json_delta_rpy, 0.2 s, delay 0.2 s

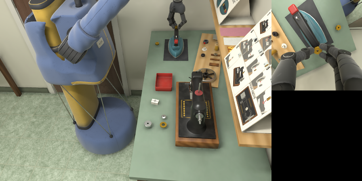R 596 292 936, 0 0 -100, -87 50 0, 14, tips 0 -19 175, 15 17 176, -15 19 177. Base. Camera 702 -1211 1801, -21 68 -70, 97 21 -9

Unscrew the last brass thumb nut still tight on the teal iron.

{"arm": {"position": {"x": 0.2, "y": 1.1, "z": 0.0}, "rotation": {"roll": -0.1, "pitch": 0.0, "yaw": 23.0}, "grip": 0.00, "thumb": {"thumb_x": 0.0, "thumb_y": -1.1, "thumb_z": 0.6}, "index": {"index_x": 0.0, "index_y": 1.0, "index_z": 0.1}, "middle": {"middle_x": 0.0, "middle_y": 0.9, "middle_z": -0.1}}}
